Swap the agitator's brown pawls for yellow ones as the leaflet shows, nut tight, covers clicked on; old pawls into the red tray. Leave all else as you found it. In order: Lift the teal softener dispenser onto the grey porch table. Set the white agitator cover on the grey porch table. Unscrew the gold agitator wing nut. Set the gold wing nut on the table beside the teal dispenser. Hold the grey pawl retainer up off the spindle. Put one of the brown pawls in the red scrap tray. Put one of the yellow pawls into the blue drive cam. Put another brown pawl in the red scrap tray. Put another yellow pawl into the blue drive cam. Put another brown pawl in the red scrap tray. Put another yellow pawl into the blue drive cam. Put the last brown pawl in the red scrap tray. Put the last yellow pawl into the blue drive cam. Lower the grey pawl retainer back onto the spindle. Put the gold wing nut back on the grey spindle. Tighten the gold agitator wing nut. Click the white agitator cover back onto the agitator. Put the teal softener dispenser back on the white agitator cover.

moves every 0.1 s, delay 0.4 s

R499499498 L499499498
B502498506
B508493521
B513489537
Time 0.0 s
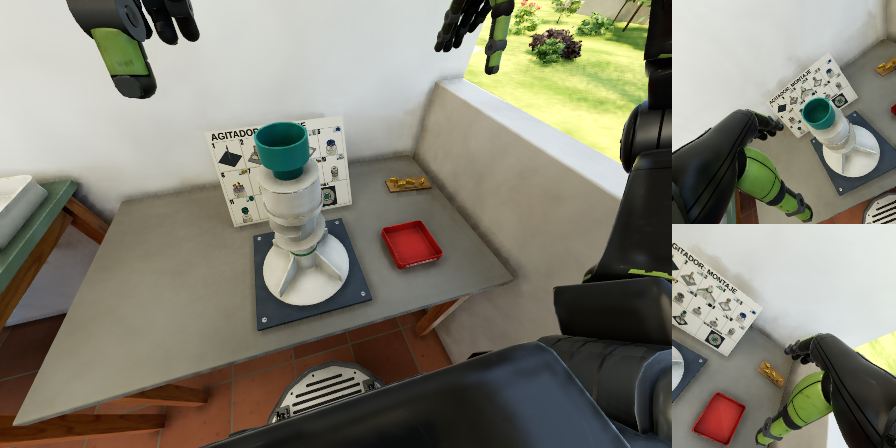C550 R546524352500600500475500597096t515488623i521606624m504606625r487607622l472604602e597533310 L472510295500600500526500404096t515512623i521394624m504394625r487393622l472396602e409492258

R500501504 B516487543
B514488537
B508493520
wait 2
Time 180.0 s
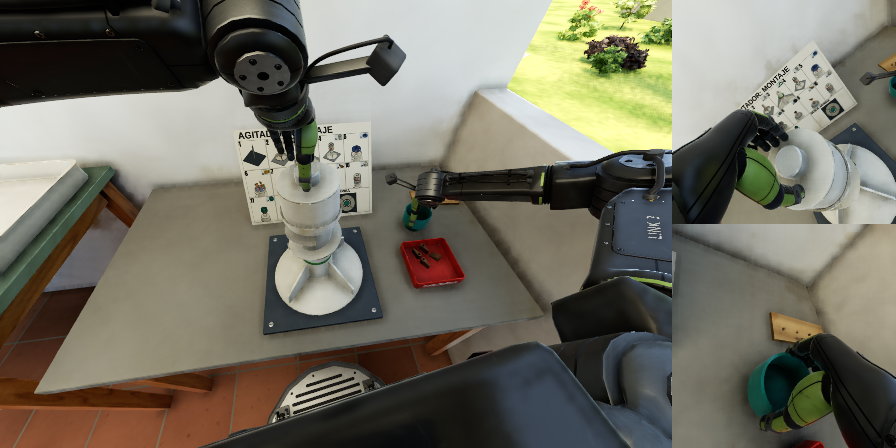C550 R564636374500600500551500586078t515501626i521595627m504593625r487593622l473594607e603552308 L485557328499600501509501400061t515491624i522415626m504415626r488415622l472413609e413511281

R475453484500490500500e502482495 L452496482e462512468
R473454483500490500500e500484497 L453496482e465515466
R473455483500490500500e499485498 L453497483e468516464
R474453483500490500500e497483499 L454496483
R474451483499490500500e495481500 L455496483
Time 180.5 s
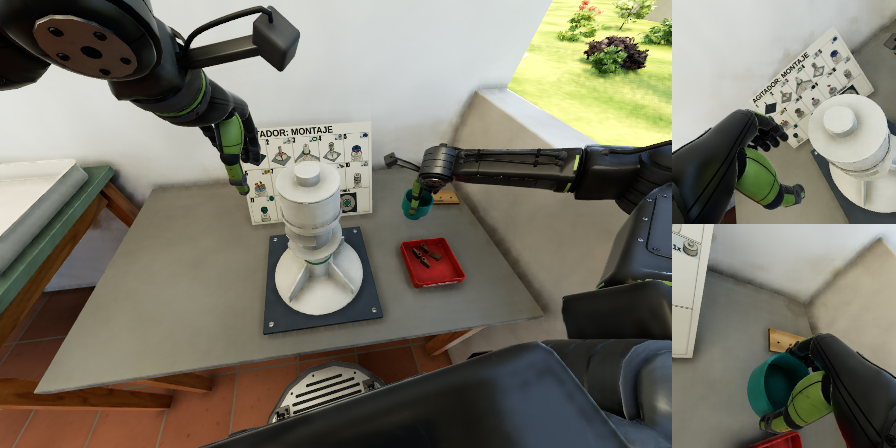C550 R557616371500600501542499591078t516501626i521595627m504593625r487593622l473594607e607545305 L463553320500600501509501400061t515491624i522415626m504415626r488415622l472413609e393514267

R473451483499489500500e493481501 L455498482
R473451483500489500500e492480501 L458497484
R473452484500490500500e489478502 L462496486
R474454485500490500500 L470497489
R474455486500490500500 L478498492
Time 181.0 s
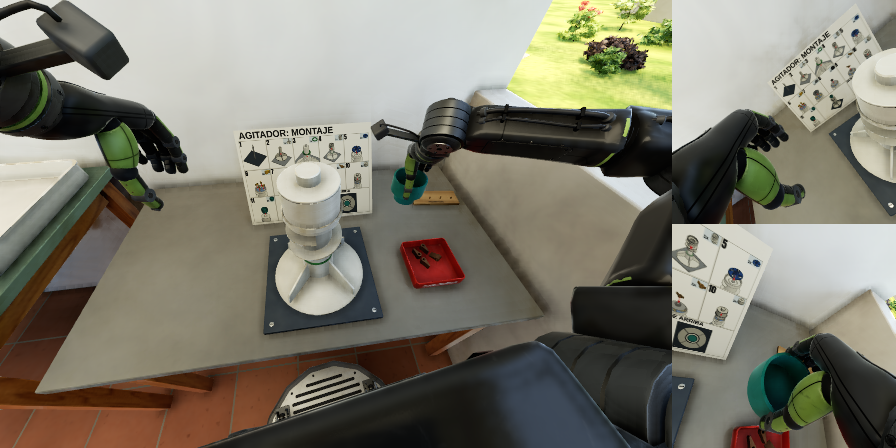C550 R543590362500600501524499597078t516501626i521595627m504593625r487593622l473594607e606536304 L437552311500600501509501400061t515491624i522415626m504415626r488415622l472413609e375523247

R475455486499490500500 L487498495
R476454486499490500500
R475454484500490500500e483475499 L500499499
R473455482500489500500e481475499
R469459480500488501500e479478500
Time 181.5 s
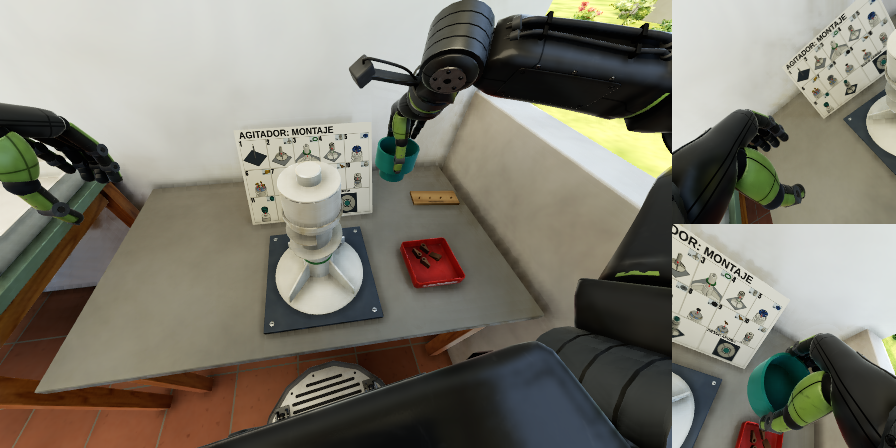C550 R528564354500600501504499600078t516501626i521595627m504593625r487593622l473594607e600524305 L419550305500600501509501400061t515491624i522415626m504415626r488415622l472413609e369532232

R465466478500488501500e477480501
R462480476500488500500e475483503
R458494475500487500500e473487506
R458505476500488501500e474492508
R462512476500490501500e475495508
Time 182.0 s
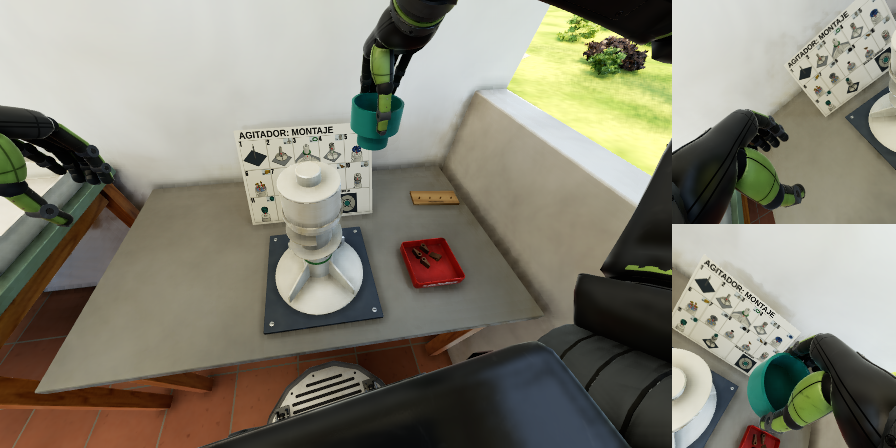C550 R513540345500600500483500599077t516501626i521595627m504593625r487593622l473594607e590512305 L417550304499600501509501400061t515491624i522415626m504415626r488415622l472413609e368533231

R474515482500493500500e483499506
R489517491
R499514497500499501500
hold
hold
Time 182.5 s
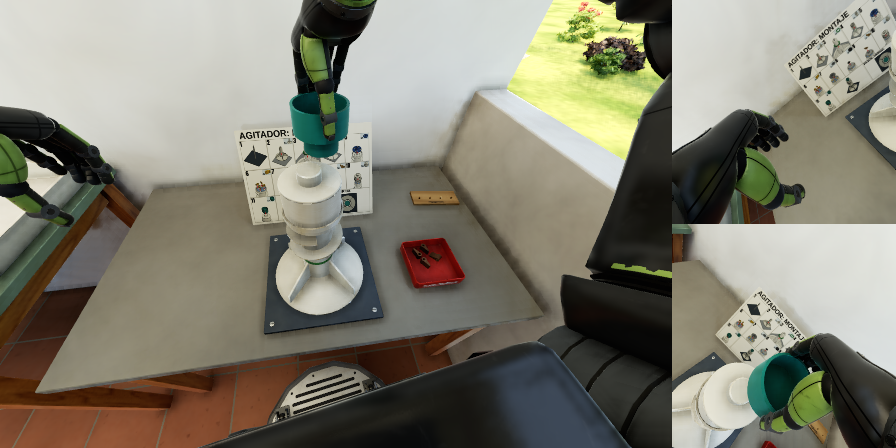C550 R490538331500600500461500592077t516501626i521595627m504593625r487593622l473594607e576505308 L417551304499600501509501400061t515491624i522415626m504415626r488415622l472413609e369533231

hold
hold
hold
hold
R503499500 L503499500
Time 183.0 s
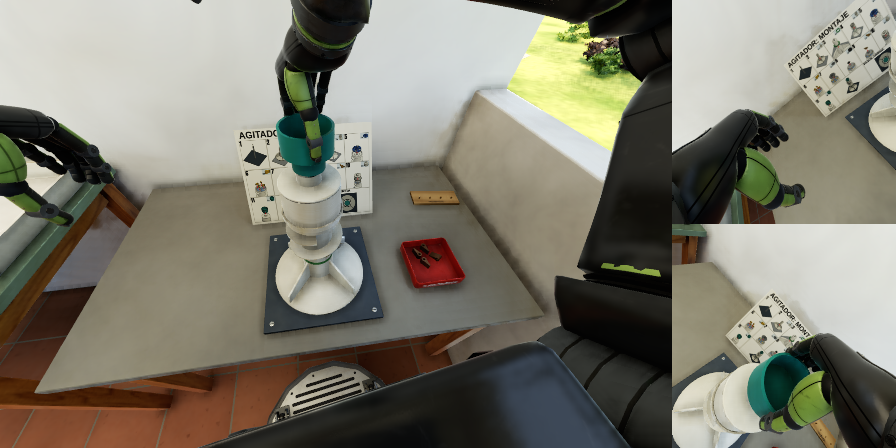C550 R487544329500600500459499591077t516501626i521595627m504593625r487593622l473594607e574506310 L417550304499600501509501400061t515491624i522415626m504415626r488415622l472413609e369533231

Rt499530499i499488502m501483499
hold
hold
hold
R500500499
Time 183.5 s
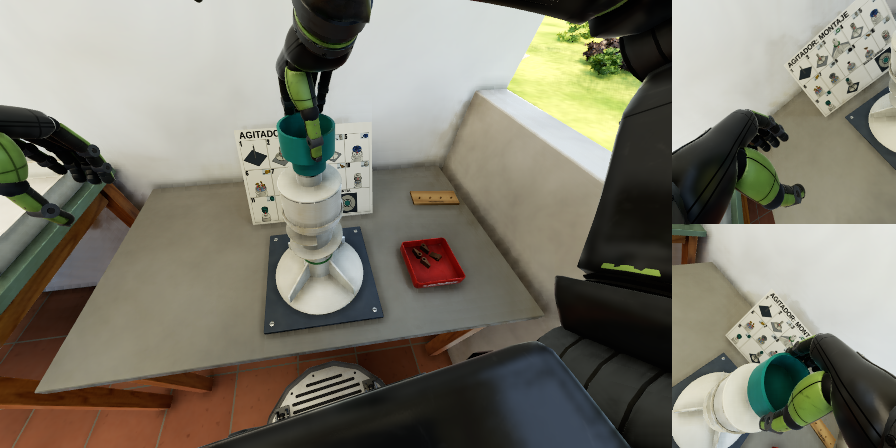C550 R488544330500600500459500591078t516501626i521595627m504593625r487593622l473594607e574506310 L418550304500600501509501400061t515491624i522415626m504415626r488415622l472413609e369533231

R499501499
R499502499
R501503499
R501504498
R501504498
R501504499
